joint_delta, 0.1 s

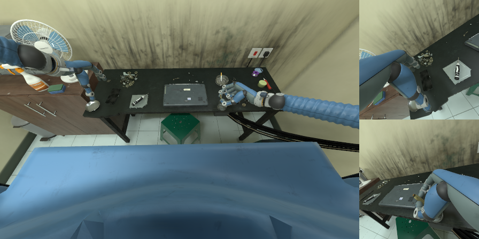R joints 50 70 95 100 -13 -9 -42, 627 -289 858, 3 78 -63, 100 1 6, 4, tips 29 52 176, 33 93 179, 11 71 107, -19 67 96. L joints 141 47 1 111 44 16 -89, 652 500 956, 0 0 -100, -100 0 0, 146, tips 26 11 198, 42 -161 200, 11 -161 200, -18 -64 106. Torso joints 339. Camera 88 -1 1487, 51 -1 -86, -2 -100 0

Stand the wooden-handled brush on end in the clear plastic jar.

R429496578471548446464496t501503499i501497499m500500501r500500500 L500499500500500501500499t500500500m500500500r500500500
